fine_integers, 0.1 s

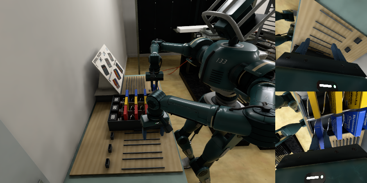R 372 -175 154, 1 4 -100, 98 -21 0, 15. L 497 186 148, 3 -6 -100, 100 4 3, 72. Base. Camera 640 605 678, -16 -82 -55, -97 22 -5
37228,-17497,15364,-24233,-19591,-541,1543,49661,18636,14833,21368,22208,-343,7238,0,0,0

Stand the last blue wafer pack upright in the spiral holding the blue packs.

37278,-17226,13233,-24406,-19720,-162,1159,49664,18638,14832,21383,22185,-350,7178,-3,11,0
